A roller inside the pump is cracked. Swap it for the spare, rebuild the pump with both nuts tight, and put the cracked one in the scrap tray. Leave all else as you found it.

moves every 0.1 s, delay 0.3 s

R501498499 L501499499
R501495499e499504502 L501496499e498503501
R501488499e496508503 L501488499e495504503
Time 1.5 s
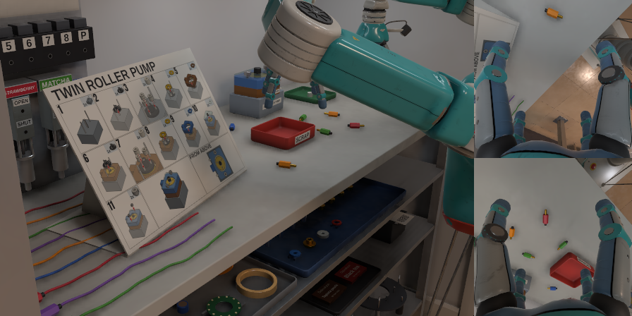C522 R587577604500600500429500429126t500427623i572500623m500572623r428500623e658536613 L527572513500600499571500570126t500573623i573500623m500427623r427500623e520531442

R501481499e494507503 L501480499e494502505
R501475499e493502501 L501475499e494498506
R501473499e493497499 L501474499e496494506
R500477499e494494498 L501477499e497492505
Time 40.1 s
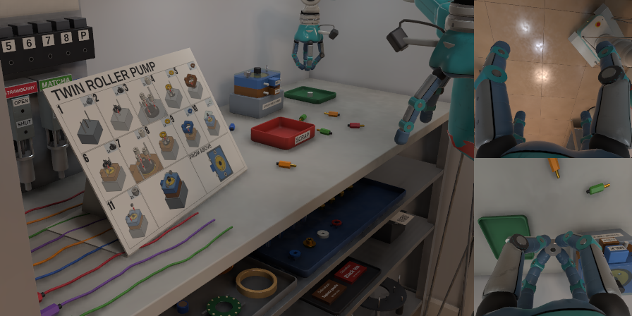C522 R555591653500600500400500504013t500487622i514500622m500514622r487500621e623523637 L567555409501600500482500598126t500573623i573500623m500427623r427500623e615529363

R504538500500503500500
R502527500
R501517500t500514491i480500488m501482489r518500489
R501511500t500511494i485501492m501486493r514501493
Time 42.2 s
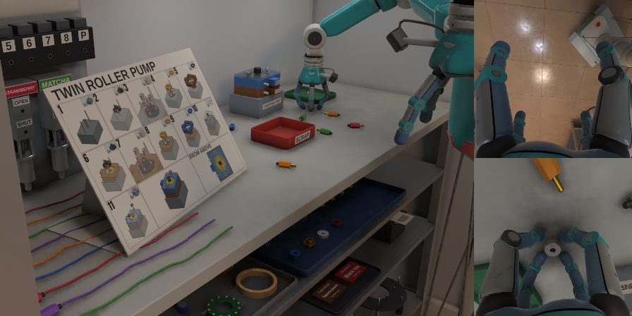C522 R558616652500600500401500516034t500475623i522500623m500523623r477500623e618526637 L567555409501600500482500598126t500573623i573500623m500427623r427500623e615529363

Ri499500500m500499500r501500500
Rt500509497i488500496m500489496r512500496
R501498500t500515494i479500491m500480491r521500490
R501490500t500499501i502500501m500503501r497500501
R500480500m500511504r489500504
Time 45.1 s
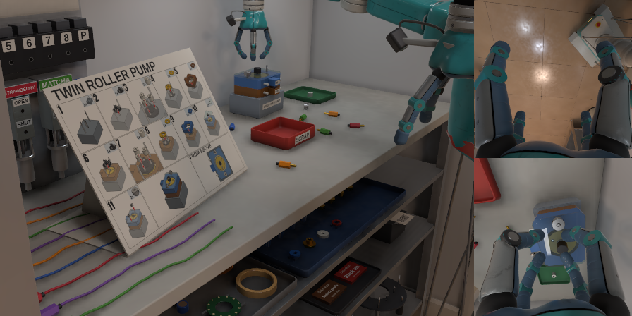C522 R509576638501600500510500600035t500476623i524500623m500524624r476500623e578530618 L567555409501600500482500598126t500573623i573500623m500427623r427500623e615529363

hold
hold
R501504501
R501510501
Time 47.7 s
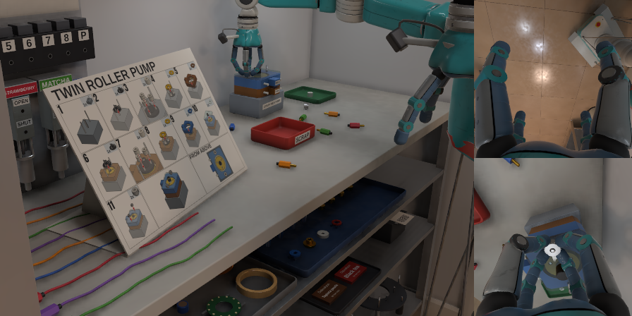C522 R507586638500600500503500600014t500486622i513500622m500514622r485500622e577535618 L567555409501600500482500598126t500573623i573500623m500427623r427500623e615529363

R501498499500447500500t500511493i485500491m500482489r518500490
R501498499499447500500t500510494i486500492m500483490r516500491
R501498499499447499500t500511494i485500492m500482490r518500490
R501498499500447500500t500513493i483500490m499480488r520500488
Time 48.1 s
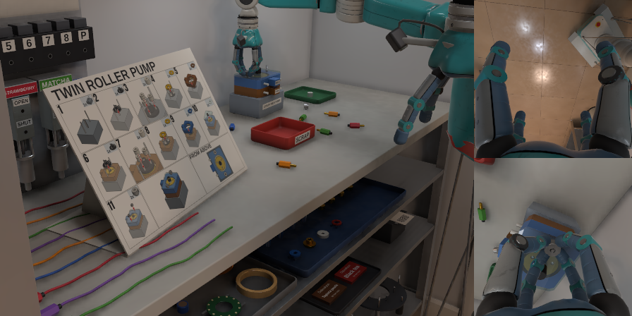C522 R507586638500600500431500572014t500486622i513500622m500514622r485500622e577535618 L567555409501600500482500598126t500573623i573500623m500427623r427500623e615529363

R501498499500447500500t500515492i480500488m499477486r522500486
R502498499500447500500t500515491i479500487m499477485r523500485e500497501
R502498500500447500500m499477485
R502498500500447500500m499477485
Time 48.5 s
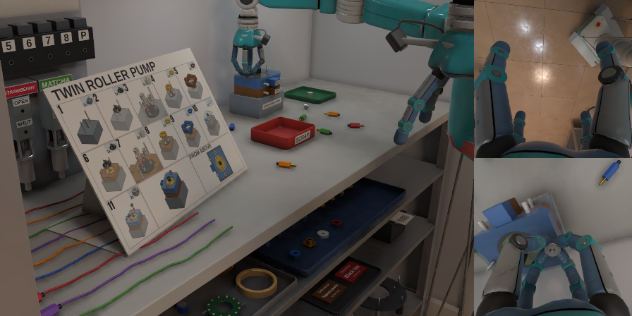C522 R508586638500600500400500502014t500486622i513500621m500514622r486500622e577536619 L567555409501600500482500598126t500573623i573500623m500427623r427500623e615529363

R502498500500447499500
R502498500500447499500
R502498500500446500500
R502498500499447500500
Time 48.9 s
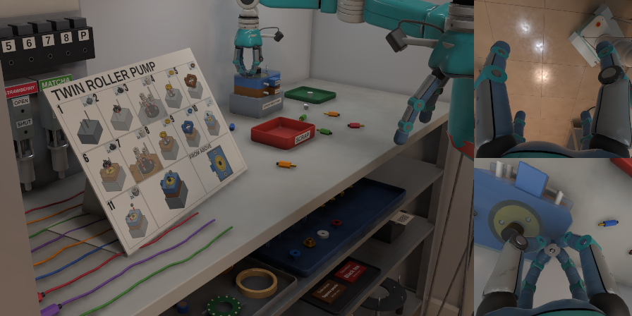C522 R508586638500600500429500430013t500486622i513500621m500513622r486500622e578535619 L567555409501600500482501598126t500573623i573500623m500427623r427500623e615529363

R502498501500447499500e499500499
R502498501500447499500
R501498501500447500500
R501498501500447500500t500512494i484500491m499482490r518500490
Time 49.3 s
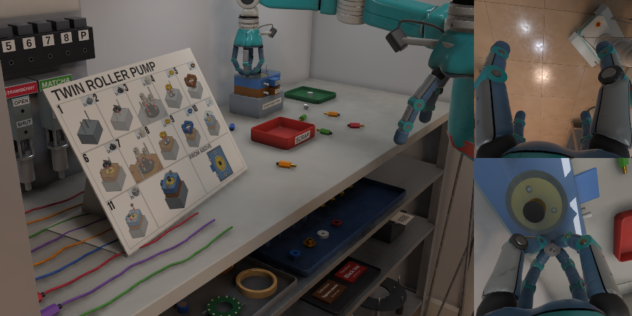C522 R508586638500600500501500400013t500486622i513500621m500513622r486500622e578536619 L567555409501600500482500598126t500573623i573500623m500427623r427500623e615529363

R501498501500447500500t500504498i494500497m500493497r506500497e500497499
R501498501500451500500t500499500i501500500m500501500r499500500
R501498501500469500500t500498500i502500500m500502500r498500500
Rt500497500i503500500m500503500r497500500
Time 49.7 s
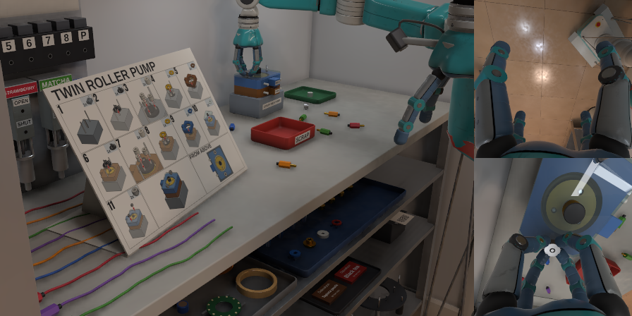C522 R508586638500600500572500431014t500486622i513500622m500514622r485500622e577536619 L567555409501600500482500598126t500573623i573500623m500427623r427500623e615529363

R501499500t500496500i504500500m500504500r497500500
R501499500500500500500t500494500i507500500m500507500r493500500
Rt500494501i507500501r494500501
hold
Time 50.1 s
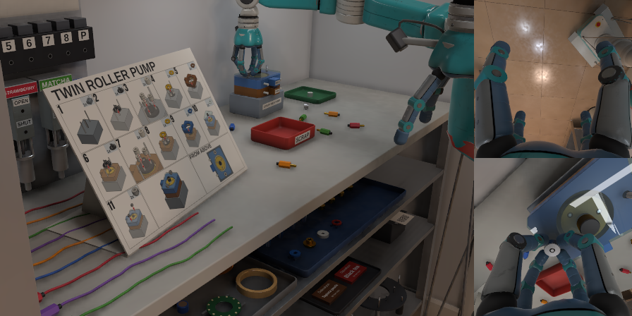C522 R508586638500600500588500453021t500482622i516500622m500517623r482500622e577536619 L567555409501600500482500598126t500573623i573500623m500427623r427500623e615529363

R501498500500504500500i503500501m500503501
R501498500500523500500t500499500
R501498500500542501500i502500500m500501500
R501499500500551501500
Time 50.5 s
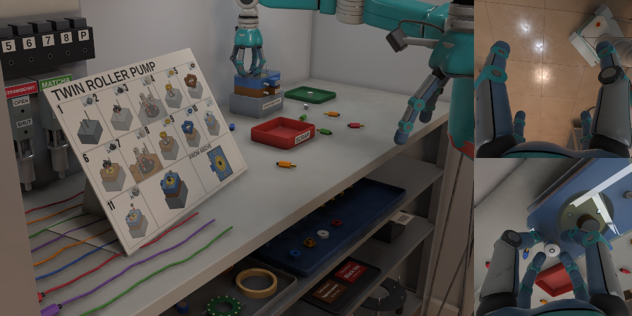C522 R508586638500600500587500451033t500477623i523500623m500523623r476500623e577536619 L567555409501600500482500598126t500573623i573500623m500427623r427500623e615529363

R501499501500553500500i501500500
R501499500500554500500
R500499499500554500500
R501498500500554500500e500497499
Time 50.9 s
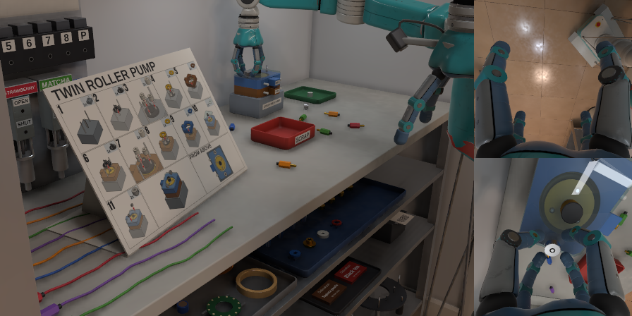C522 R508586638500600500535500406034t500476623i524500623m500524623r476500623e577536619 L567555409501600500482500598126t500573623i573500623m500427623r427500623e615529363

R501499500500553500500
R501498500501554500500
R501499500500554500500
R500498500500553500500
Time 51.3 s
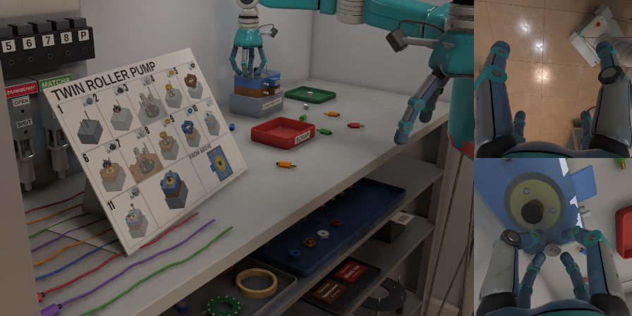C522 R508586638500600500456500410034t500476623i524500623m500524623r476500623e577536619 L567555409501600500482500598126t500573623i573500623m500427623r427500623e615529363

R501498500500554500500e500498499
R501498500501554501500
R501499500501553501500
R501499500500553500500
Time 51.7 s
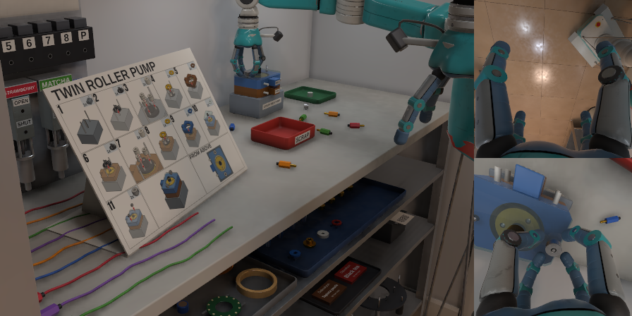C522 R508586638500600500405500470034t500476623i524500623m500524623r476500623e577536619 L567555409501600500482500598126t500573623i573500623m500427623r427500623e615529363

R500499500500554500500e498497497
R500499500500554500500
R501498500500553501500
R501499500500553501500
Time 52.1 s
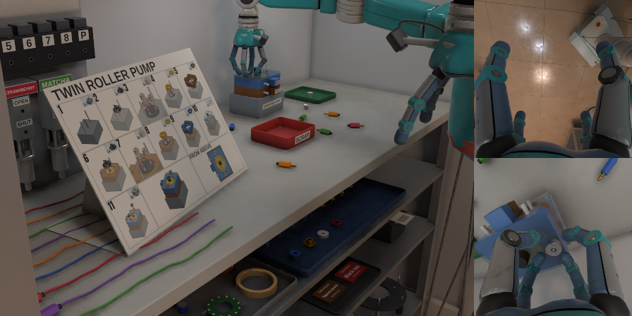C522 R508586638500600500412500548034t500476623i524500623m500524623r476500623e577535618 L567555409501600500482500598126t500573623i573500623m500427623r427500623e615529363

R501498501500554501500
R501498500500554500500
R501498500500554500500e499498499
R501499500501554500500
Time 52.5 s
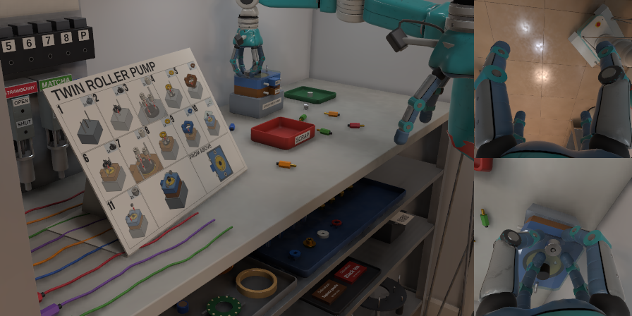C522 R508586638500600500473500596034t500476623i524500623m500524623r476500623e577535618 L567555409501600500482500598126t500573623i573500623m500427623r427500623e615529363

R501498500501553500500
R501498500500553501500
R500499500500554501500t500504500i497500500m500496500r504500500e501496499
R501499501500553500500t500511500i489500500m500489500r511500500
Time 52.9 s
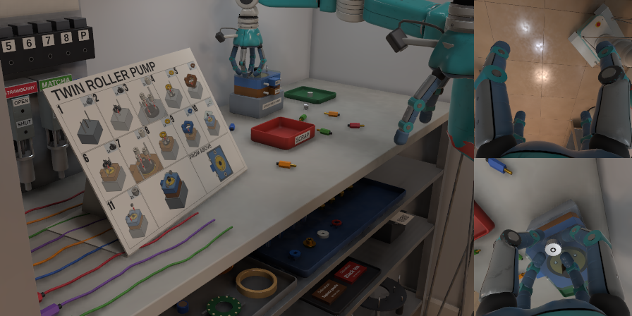C522 R508586638500600500551500586034t500476623i524500623m500524623r476500623e577534618 L567555409501600500482500598126t500573623i573500623m500427623r427500623e615529363

R501498500500550500500t500504499i496500499m500496499r504500499
R501498500500531500500t500507497i489500496m500489496r512500495
Rt500504500i495500500m500495500r505500500
Rt500503501i498500501m500498501r502500501
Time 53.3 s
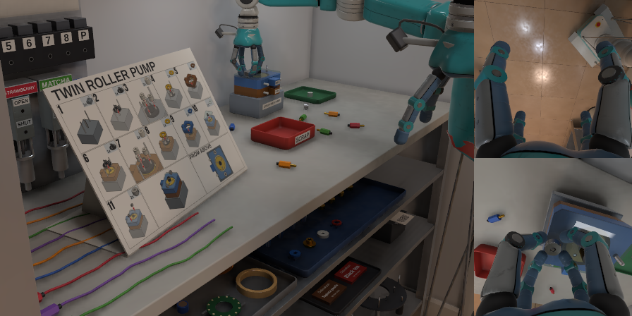C522 R508586638500600500597500525020t500483623i518500623m500517623r483500623e577533618 L567555409501600500482500598126t500573623i573500623m500427623r427500623e615529363

R501499500501495500500t500501499i497500499m500497499r503500499
R501500500500476500500t500508494i487500492m500487492r514500491
R501500500500457500500t500515490i479500485m500479485r522500485
R500499500500448500500i479500486m500479486
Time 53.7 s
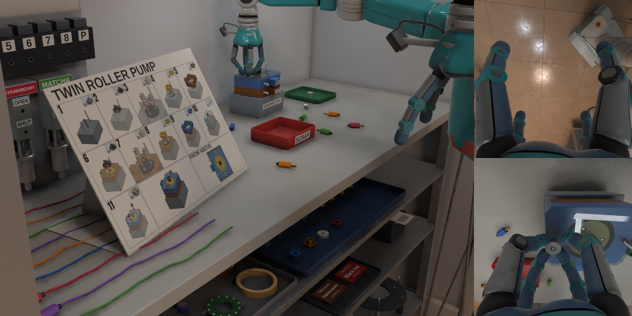C522 R508586638500600500598500518017t500485623i516500623m500515623r485500623e577533618 L567555409501600500482500598126t500573623i573500623m500427623r427500623e615529363

R500498500500446500500i480500487m500480487r520500487
R500498500499447500500i481500488e498500499
R501498500499447500500
R501498500500446500500m500481488
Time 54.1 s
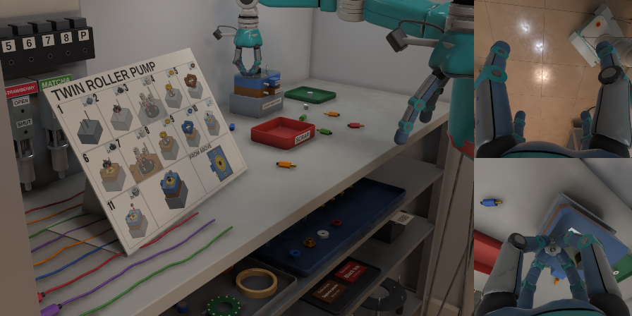C522 R508586638500600501562499578014t500486621i514500621m500513621r487500621e577534618 L567555409501600500482500598126t500573623i573500623m500427623r427500623e615529363

R500498500500446500500
R501498500500446499500
R501498500500447500500e499498500
R501498500499447500500
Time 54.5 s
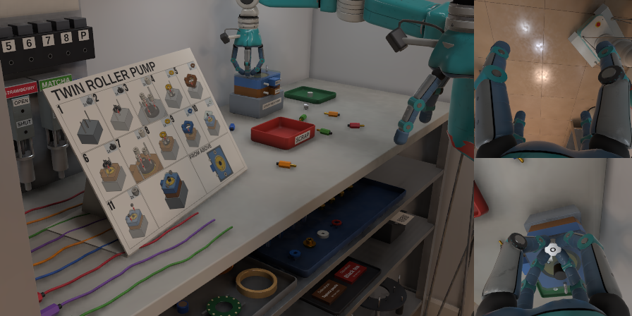C522 R508586638500600500487500599014t500486621i514500621m500513621r487500621e577535618 L567555409501600500482500598126t500573623i573500623m500427623r427500623e615529363

R501498499499446500500
R501498499500446499500
R501498499500447500500
R501498499500447500500
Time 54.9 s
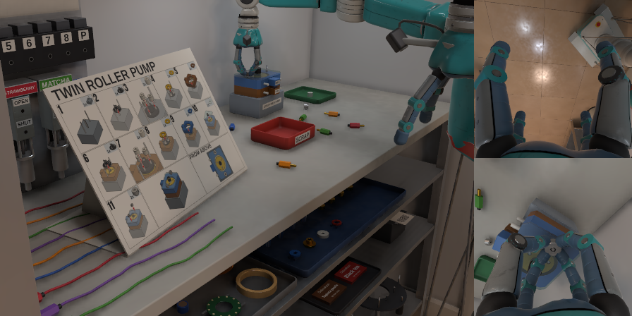C522 R508586638500600500420500559014t500486621i514500621m500513621r487500621e577535618 L567555409501600500482501598126t500573623i573500623m500427623r427500623e615529363

R501498500500446500500
R501498500500446499500e499499498
R501498500500446499500
R501498500500447500500
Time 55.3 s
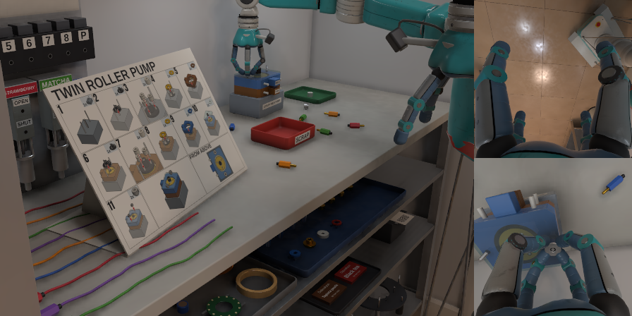C522 R507586638500600500401500484014t500486621i514500621m500513621r487500621e577536619 L567555409501600500482500598126t500573623i573500623m500427623r427500623e615529363

R502498500499446500500
R502498500499447500500
R501498500500447500500
R501498500500447500500e499498499
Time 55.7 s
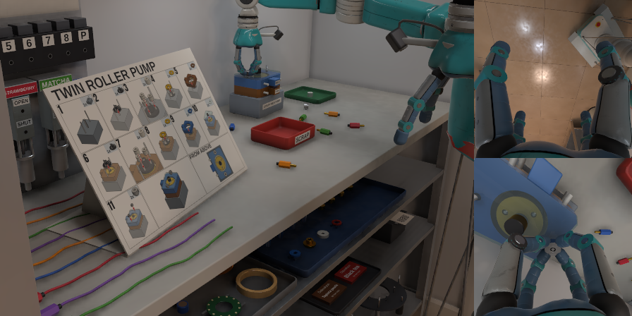C522 R507586638500600500443500418014t500486621i514500621m500513621r487500621e577536619 L567555409501600500482500598126t500573623i573500623m500427623r427500623e615529363

R501498500500446500500
R501498500500446500500
R501498500500446500500t500510495i485500492m500485492r516500491
R501498500500447500500t500503498i495500497m500495497r506500497
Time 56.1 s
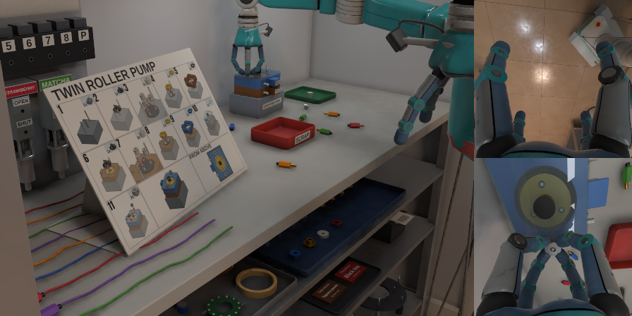C522 R507586638500600500519500402014t500486621i514500621m500513621r487500621e577536619 L567555409501600500482500598126t500573623i573500623m500427623r427500623e615529363

R501498500500450500500t500499500i501500500m500501500r499500500
R501499501500468500500t500498500i502500500m500502500r498500500
Rt500497500i503500500m500503500r497500500
Rt500496500i504500500m500504500r496500500
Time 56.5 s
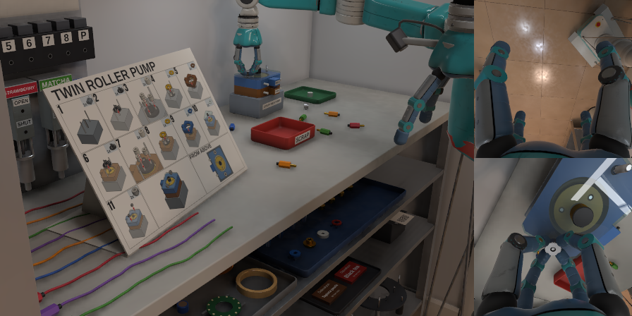C522 R508586638500600500583500444016t500485622i515500621m500514621r486500622e577537619 L567555409501600500482500598126t500573623i573500623m500427623r427500623e615529363

R501499500500500500500t500495501i505500501m500507501r493500501
R501498500500504500500t500495501i505500501
R501498500500522500500t500496501i504500501m500505501r495500501e500496499
R501498500500542500500i503500501m500503501
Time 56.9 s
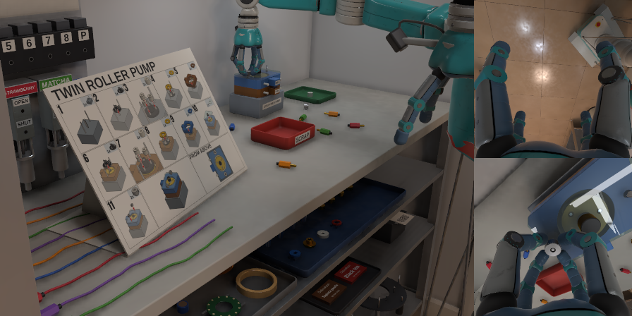C522 R508586638500600500588500453025t500480622i519500621m500519622r481500622e577537619 L567555409501600500482500598126t500573623i573500623m500427623r427500623e615529363

R501498500500552500500
R501499500500554500500
R500499500501553500500t500499500
R501499500501553500500i501500500
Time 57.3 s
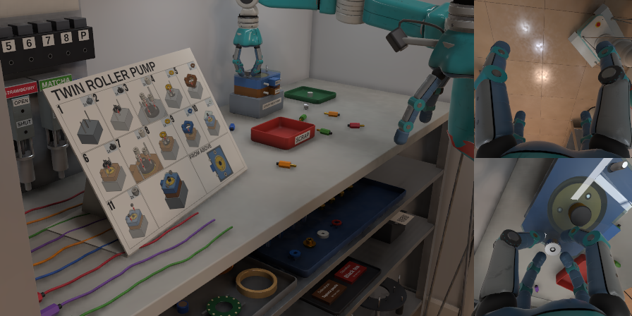C522 R508586638500600500553500415033t500477623i523500623m500523623r477500623e577536619 L567555409501600500482500598126t500573623i573500623m500427623r427500623e615529363

R501498500500554501500e502497501
R501498501500554501500
R501498500500554500500
R501499500500553500500
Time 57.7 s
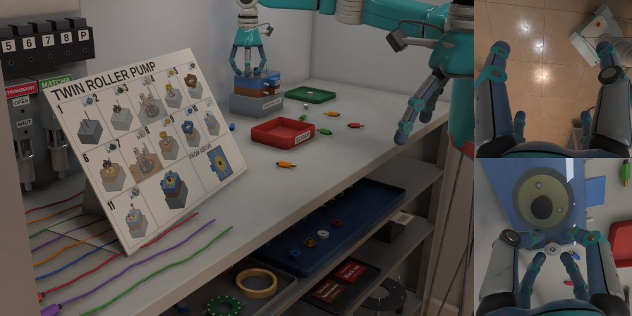C522 R508586638500600500475500403034t500476623i524500623m500524623r477500623e577536619 L567555409501600500482500598126t500573623i573500623m500427623r427500623e615529363

R501499500500553500500
R501498500500554500500e500498499
R501498500501554500500
R501498500501554500500
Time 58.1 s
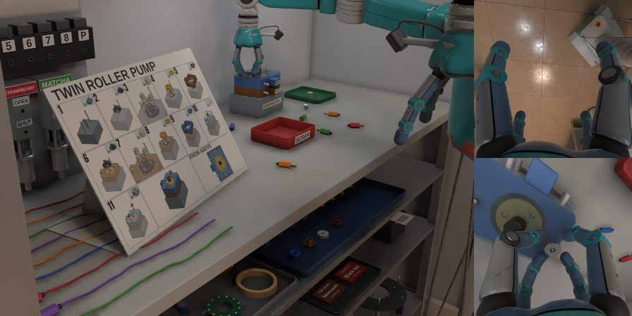C522 R508586638500600500413500450034t500476623i524500623m500524623r477500623e577536619 L567555409501600500482500598126t500573623i573500623m500427623r427500623e615529363

R501499501500553501500
R501499501500553501500e500496500
R501499500500554500500
R500498500500554500500
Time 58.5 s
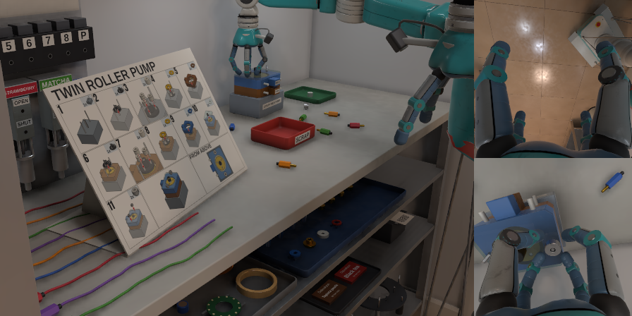C522 R508586638500600500404500528034t500476623i524500623m500524623r477500623e577535619 L567555409501600500482500598126t500573623i573500623m500427623r427500623e615529363

R501499500500553500500
R501499500501553501500
R501498500501554501500
R501498500500554501500
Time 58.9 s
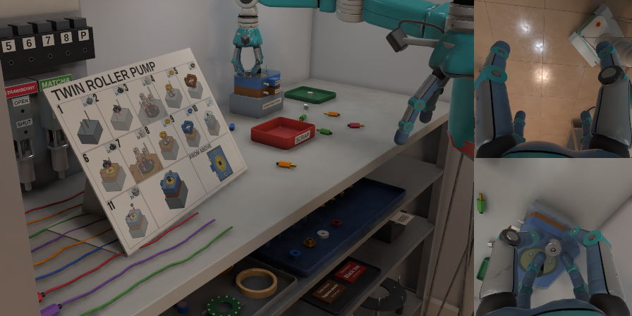C522 R508586638500600500454500589034t500476623i524500623m500524623r477500623e577535618 L567555409501600500482500598126t500573623i573500623m500427623r427500623e615529363

R501499500500553500500e499496498
R501499501500554500500
R500497500500554501500
R501498500500554501500t500503500i497500500m500496500r503500500
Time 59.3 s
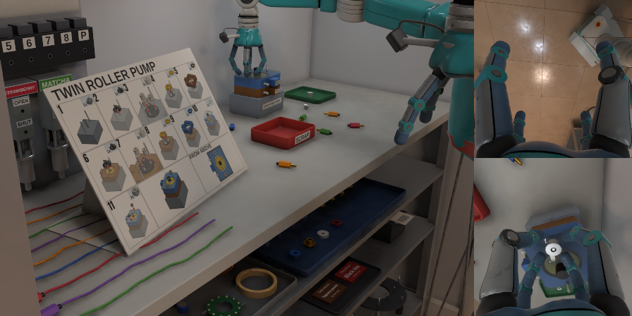C522 R508586638500600500532500595034t500476623i524500623m500524623r477500623e577534618 L567555409501600500482500598126t500573623i573500623m500427623r427500623e615529363

R501499501500553500500t500511500i489500500m500489500r511500500
R501499500500550500500t500509500i491500500m500491500r508500500
R501499500500531500500t500504498i493500497m500492497r507500497
R501498500t500502500i497500500m500497500r503500500
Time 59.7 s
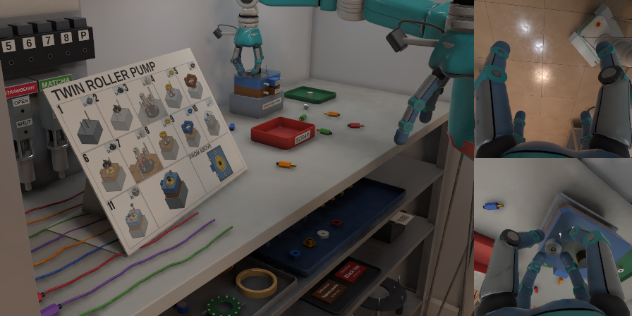C522 R508586638500600500590500543027t500479623i521500623m500520623r480500623e577534618 L567555409501600500482500598126t500573623i573500623m500427623r427500623e615529363

R501498500500500500500t500504499i495500498m500494498r505500498
R501498500500495500500t500511496i486500494m500485493r514500493
R501498500500477500500t500515492i479500488m500478487r521500488
R501498500500457500500t500511494i484500491m500483490r517500491
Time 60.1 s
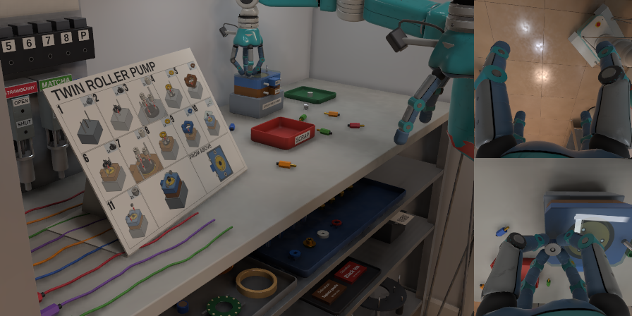C522 R508586638500600500599500517017t500485623i515500623m500515623r485500623e577534618 L567555409501600500482500598126t500573623i573500623m500427623r427500623e615529363

R501498500500448500500r516500491e500497499
R501498500500447500500
R501498500500447500500t500511494
R501498500500446500500
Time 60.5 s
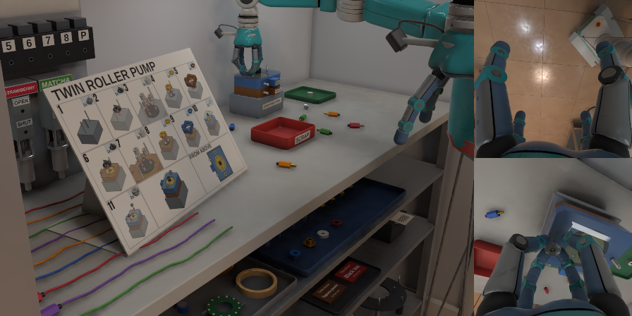C522 R508586638500600500576500565014t500486622i514500622m500513623r486500622e577534618 L567555409501600500482501598126t500573623i573500623m500427623r427500623e615529363

R501498500500446500500
R501498500500446499500
R501498500499447499500
R501498500499447500500
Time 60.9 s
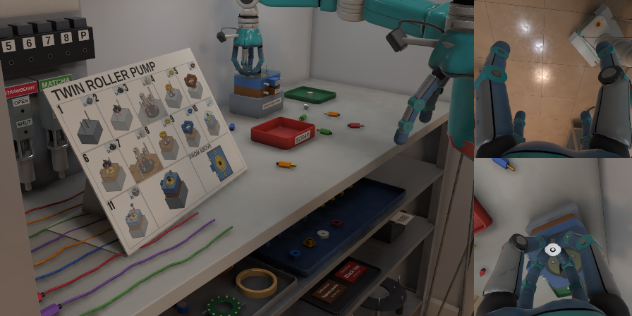C522 R508586638500600500506500600014t500486622i514500622m500513623r486500622e578534619 L567555409501600500482500598126t500573623i573500623m500427623r427500623e615529363

R501498500500447500500e500498500
R501498500500447500500
R501498500500446500500
R501498500500446500500
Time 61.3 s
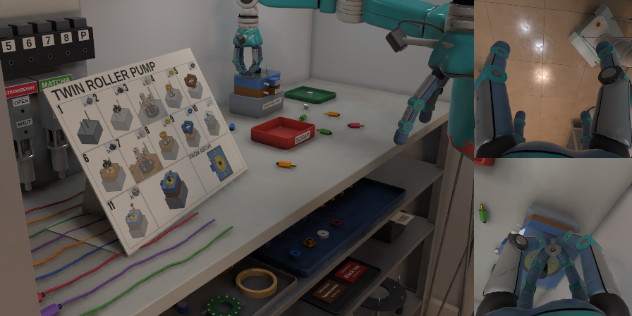C522 R508586638500600500433500574014t500486622i514500622m500514623r486500622e577535618 L567555409501600500482500598126t500573623i573500623m500427623r427500623e615529363

R501498500500447499500
R501498500500446499500
R501498500500446500500e499498500
R501498500499446500500
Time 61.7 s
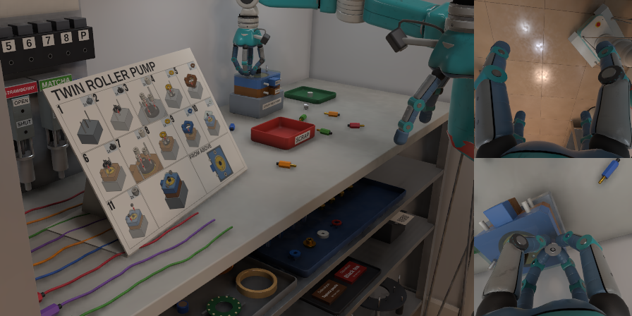C522 R508586638500600500400500503014t500486622i514500622m500514623r486500622e577535619 L567555409501600500482500598126t500573623i573500623m500427623r427500623e615529363

R501498500500447500500
R501498500500446500500
R501498500500446500500
R501498500500447500500
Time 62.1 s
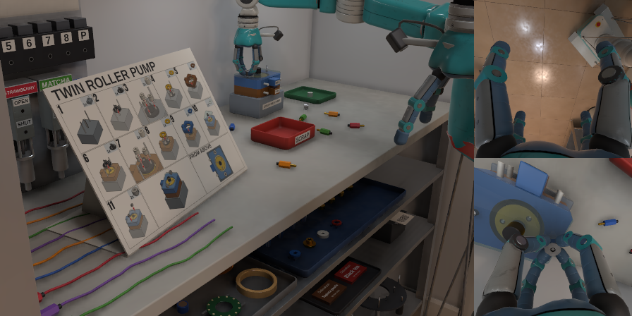C522 R507586638500600500429500430014t500486622i514500622m500513622r486500622e577535619 L567555409501600500482500598126t500573623i573500623m500427623r427500623e615529363

R501498500500447500500
R501498500500447499500e499497498
R501498500500447499500
R501498500500446500500t500509495i489499494m500487493r512499494
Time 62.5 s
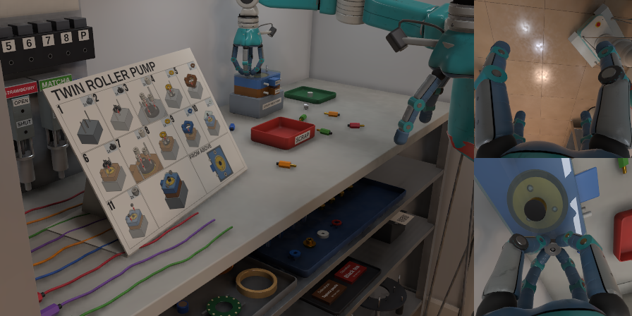C522 R508586638500600500501500400014t500486622i514500622m500513623r486500622e577536619 L567555409501600500482500598126t500573623i573500623m500427623r427500623e615529363

R501498500499446500500t500503498i496500498m500496498r504500498
R501498500499450500500t500499500i501500500m500501500r499500500
R501499500500468500500t500498500i502500500m500502500r498500500
Rt500497500i503500500m500503500r497500500
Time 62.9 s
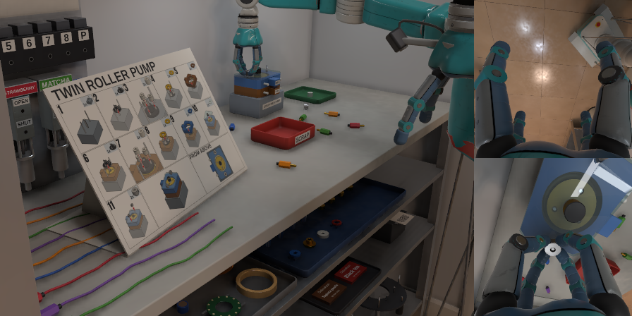C522 R508586638500600500572500431015t500486622i514500622m500514623r486500622e577536619 L567555409501600500482500598126t500573623i573500623m500427623r427500623e615529363

Rt500496500i504500500m500504500r496500500
Rt500493500i507500500m500508500r493500500
R501498500500504500500
R501498500500522500500r495500500
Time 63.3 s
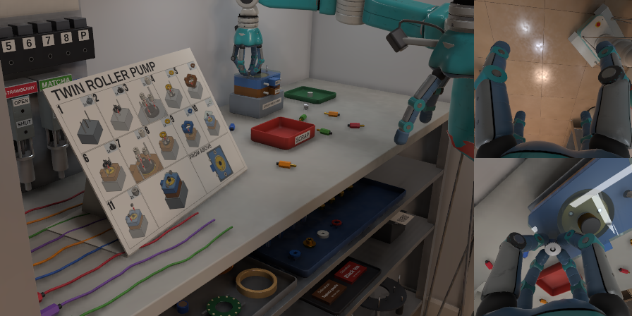C522 R508586638500600500589500454021t500482623i518500622m500517623r483500622e577537619 L567555409501600500482500598126t500573623i573500623m500427623r427500623e615529363

R501498501500542501500i502500501r497500501
R501499501500552501500e500498501
R501499500500554500500
R501498500500554500500i501500500
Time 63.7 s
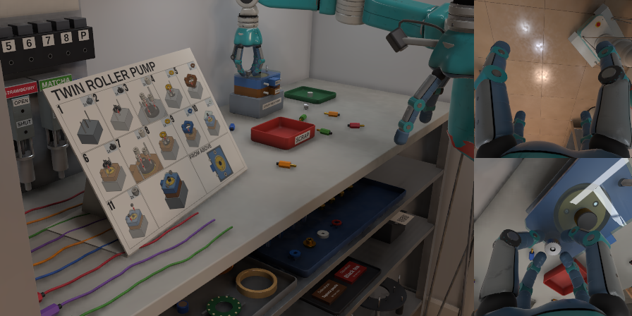C522 R508586638500600500569500428033t500476623i523500623m500523623r477500622e577537619 L567555409501600500482500598126t500573623i573500623m500427623r427500623e615529363

R500498500500553500500
R501498500500554500500
R501499500501554500500e500496499
R501499500501554500500
